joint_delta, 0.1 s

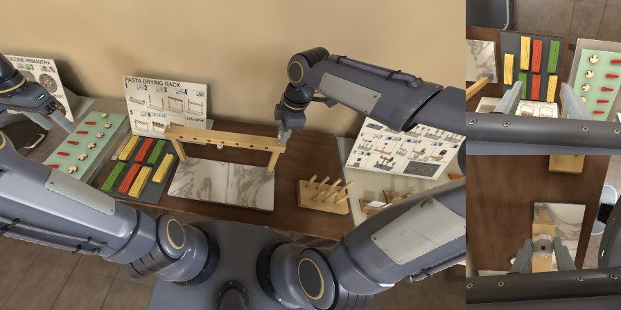R joints -9 23 24 91 -26 80 -59, 430 -93 305, 0 0 -100, -99 -14 0, 31. L joints 29 5 -16 70 -13 91 -47, 298 558 373, -1 0 -100, 0 100 0, 62. Torso joints 530. Base. Camera 42 12 731, 55 9 -83, 16 -99 0

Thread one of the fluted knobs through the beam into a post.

R504503497512496484501488 B500500500
